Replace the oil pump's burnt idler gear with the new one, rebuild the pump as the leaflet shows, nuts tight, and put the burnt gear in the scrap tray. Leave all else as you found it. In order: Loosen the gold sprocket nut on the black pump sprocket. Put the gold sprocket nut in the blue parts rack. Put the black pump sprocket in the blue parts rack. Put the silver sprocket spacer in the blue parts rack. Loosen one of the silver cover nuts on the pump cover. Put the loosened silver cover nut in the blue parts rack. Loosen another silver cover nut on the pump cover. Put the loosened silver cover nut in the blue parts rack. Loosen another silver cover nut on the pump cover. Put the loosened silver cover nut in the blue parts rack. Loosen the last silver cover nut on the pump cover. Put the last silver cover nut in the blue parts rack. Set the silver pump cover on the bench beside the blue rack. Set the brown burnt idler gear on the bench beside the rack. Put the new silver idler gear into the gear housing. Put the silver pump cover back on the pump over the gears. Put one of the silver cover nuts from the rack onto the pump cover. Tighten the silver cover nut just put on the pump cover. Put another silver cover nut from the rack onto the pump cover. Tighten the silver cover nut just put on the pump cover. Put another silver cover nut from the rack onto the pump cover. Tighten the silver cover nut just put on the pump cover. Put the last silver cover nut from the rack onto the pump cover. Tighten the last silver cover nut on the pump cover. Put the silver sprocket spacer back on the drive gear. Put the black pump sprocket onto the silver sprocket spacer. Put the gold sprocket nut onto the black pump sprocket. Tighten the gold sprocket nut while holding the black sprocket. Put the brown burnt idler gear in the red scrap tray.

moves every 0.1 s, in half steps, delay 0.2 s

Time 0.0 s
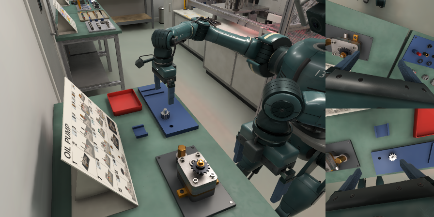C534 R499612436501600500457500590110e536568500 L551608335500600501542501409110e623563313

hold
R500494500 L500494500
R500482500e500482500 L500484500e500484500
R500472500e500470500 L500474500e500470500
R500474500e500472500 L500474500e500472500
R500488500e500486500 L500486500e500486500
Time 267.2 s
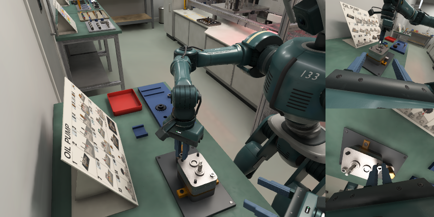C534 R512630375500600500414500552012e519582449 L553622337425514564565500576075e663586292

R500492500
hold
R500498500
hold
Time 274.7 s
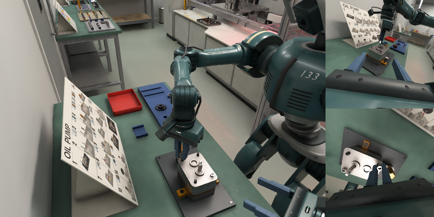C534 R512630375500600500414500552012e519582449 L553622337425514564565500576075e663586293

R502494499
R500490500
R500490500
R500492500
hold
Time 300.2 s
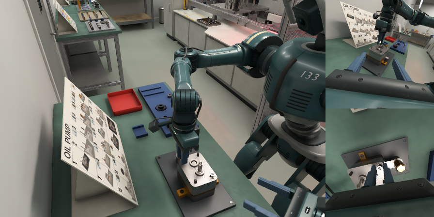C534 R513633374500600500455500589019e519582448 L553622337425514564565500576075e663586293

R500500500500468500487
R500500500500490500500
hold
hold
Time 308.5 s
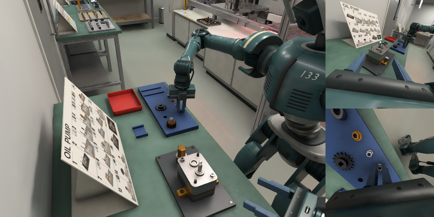C534 R519650462500600500600500504012e544588532 L553622337425514564565500576075e663586293

R503400451500468500500
R502404421499448498500e435472435 Le499500498
R503420398501434497500e422466408
R504438383502424499500
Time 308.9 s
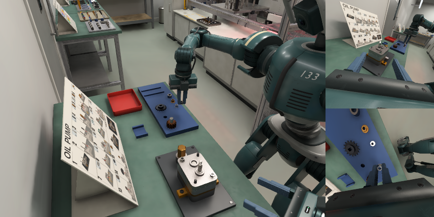C534 R519630454499600500598501522012e536584524 L553622337425514564565500576075e663586293

R505452376500418500500
R505466372498414501500
R504476370498412501500
R505482367498412501500e473470376
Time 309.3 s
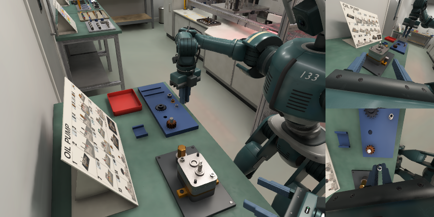C534 R520617428500600501568499573012e520578497 L553622337425514564565500576075e664586293

R505488367498412501500e486466375
R503494368498412501500
R502500371498412501500
R504502370498412501500
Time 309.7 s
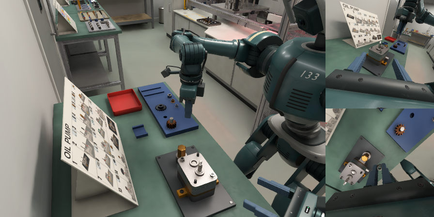C534 R520614403500600501515499599012e516574475 L553622337425514564565500576075e663586293

R503506368498412501500
R503514373498414501500
R502522383498418501500
R499534416499442503500
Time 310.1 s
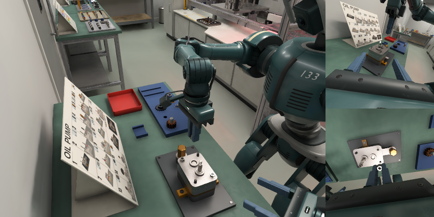C534 R521613374501600501449500586012e520573447 L553622337425514564565500576075e663586292

R497544449499466503500
R496548477498484501500
R497546495
R498534501
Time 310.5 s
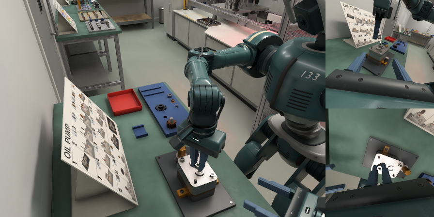C534 R521620354500600501416500554012e530576427 L553622337425514564565500576075e663586292

R498520501
R498512501
R498506501
hold
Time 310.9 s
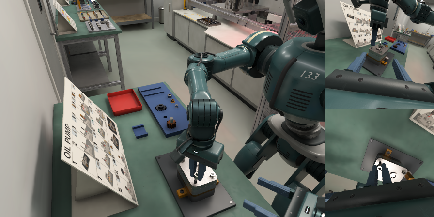C534 R521627353500600500415500553012e529580427 L553622337425514564565500576075e663586292

R500502500
hold
R500500500
hold
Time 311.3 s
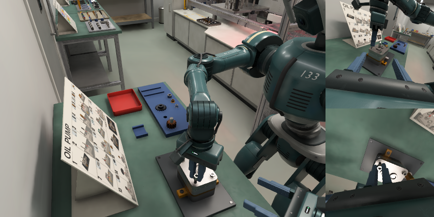C534 R521628353500600500415500553012e529580427 L553622337425514564565500576075e663586293

hold
R497506499
R497512499
R497514499
R500512500
R500512500
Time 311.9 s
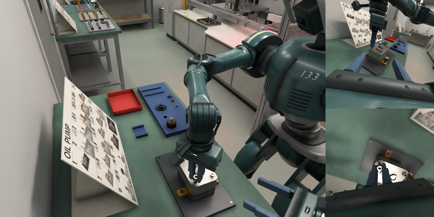C534 R521630353500600500415500553012e529581427 L553622337425514564565500576075e663586292

R500510500
hold
hold
R500502500500550500500
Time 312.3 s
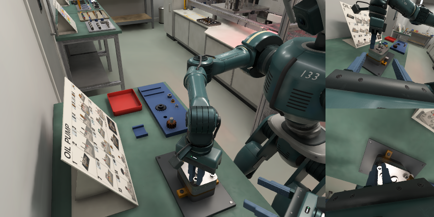C534 R521632353500600500415500553012e529582427 L553622337425514564565500576075e663586292

R500500500500600500500
R500500500500614500500
R500500500500614500500
R500500500500616500500
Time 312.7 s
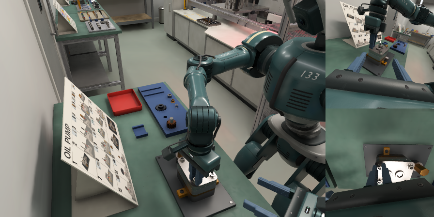C534 R521632353500600500450500586012e529582427 L553622337425514564565500576075e663586292

R500500500500616500500
R500500500501616497500
R500500500501616497500
R500500500500616500500
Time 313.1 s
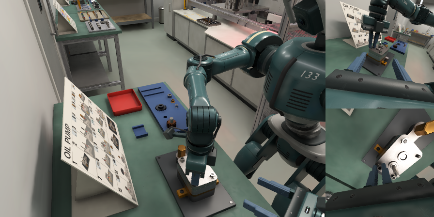C534 R521632353500600500535500594012e529582427 L553622337425514564565500576075e663586292

R500500500500614500500
R500500500502616499500
R500500500502616499500
R500500500500616500500
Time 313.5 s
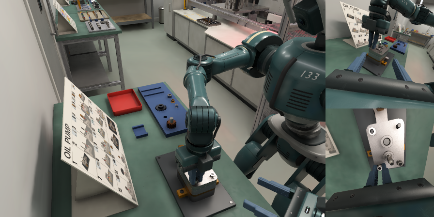C534 R521632353500600500595500531012e529582427 L553622337425514564565500576075e663586292

R500500500500618500500
R500500500502618499500
R500500500502616499500
R500500500500614500500
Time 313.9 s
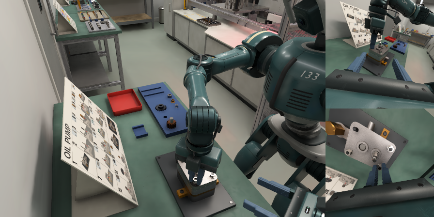C534 R521632353500600500584500445012e529581427 L553622337425514564565500576075e663586292

R500500500500616500500
R500500500502616499500
R500500500502616499500
R500500500500618500500
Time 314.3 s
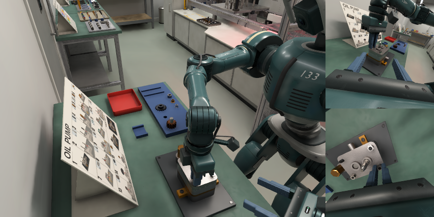C534 R521632353500600500510500401012e529581427 L553622337425514564565500576075e663586292

R500500500500614500500
R500500500500602500500
R500500500500584500510
R500500500499550498507
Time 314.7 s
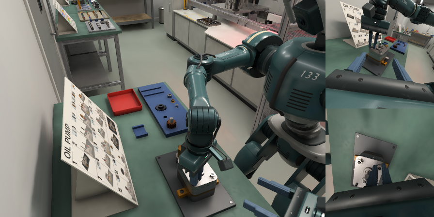C534 R521632353500600500430500428012e529581427 L553622337425514564565500576075e663586292

hold
hold
hold
hold
